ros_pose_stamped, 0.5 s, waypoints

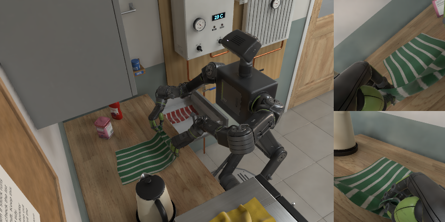R 455 -154 1004, 0 48 -88, 97 20 11, 0, tips 18 52 120, 25 58 126, 4 51 123, -13 49 122, -28 51 109. L 452 32 1005, 22 -11 -97, -96 17 -24, 0, tips 14 -48 123, 23 -52 126, 2 -48 126, -13 -47 121, -28 -49 109. Base. Camera 803 876 2002, -28 -73 -62, -90 43 -9
right_pose: {position: {x: 0.4547, y: -0.1538, z: 1.0037}, orientation: {x: -0.602, y: -0.758, z: -0.196, w: 0.155}}
right_gripper: {position: 0.0000}
right_thumb: {thumb_x: 0.0175, thumb_y: 0.0519, thumb_z: 0.1197}
right_index: {index_x: 0.0249, index_y: 0.0577, index_z: 0.1263}
right_middle: {middle_x: 0.0041, middle_y: 0.0508, middle_z: 0.1234}
right_ring: {ring_x: -0.0128, ring_y: 0.0489, ring_z: 0.1219}
right_little: {little_x: -0.0277, little_y: 0.0511, little_z: 0.1093}
left_pose: {position: {x: 0.4517, y: 0.0324, z: 1.0047}, orientation: {x: -0.633, y: 0.764, z: -0.112, w: 0.051}}
left_gripper: {position: 0.0000}
left_thumb: {thumb_x: 0.0135, thumb_y: -0.0476, thumb_z: 0.1225}
left_index: {index_x: 0.0226, index_y: -0.0517, index_z: 0.1261}
left_middle: {middle_x: 0.0020, middle_y: -0.0477, middle_z: 0.1257}
left_ring: {ring_x: -0.0128, ring_y: -0.0472, ring_z: 0.1212}
left_little: {little_x: -0.0280, little_y: -0.0489, little_z: 0.1091}
base: {forward: 0.0000, left: 0.0000, turn_left: 0.000}

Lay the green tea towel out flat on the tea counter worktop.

right_pose: {position: {x: 0.3949, y: -0.1539, z: 0.9634}, orientation: {x: -0.609, y: -0.762, z: -0.145, w: 0.166}}
right_thumb: {thumb_x: 0.0189, thumb_y: 0.0714, thumb_z: 0.1079}
right_index: {index_x: 0.0194, index_y: 0.0364, index_z: 0.1169}
right_middle: {middle_x: 0.0041, middle_y: 0.0467, middle_z: 0.1205}
right_ring: {ring_x: -0.0128, ring_y: 0.0488, ring_z: 0.1220}
right_little: {little_x: -0.0280, little_y: 0.0518, little_z: 0.1093}
left_pose: {position: {x: 0.3984, y: 0.0317, z: 0.9649}, orientation: {x: -0.634, y: 0.770, z: -0.069, w: 0.012}}
left_thumb: {thumb_x: 0.0195, thumb_y: -0.0767, thumb_z: 0.1065}
left_index: {index_x: 0.0186, index_y: -0.0295, index_z: 0.1156}
left_middle: {middle_x: 0.0055, middle_y: -0.0376, middle_z: 0.1202}
left_ring: {ring_x: -0.0127, ring_y: -0.0474, ring_z: 0.1216}
left_little: {little_x: -0.0275, little_y: -0.0497, little_z: 0.1091}
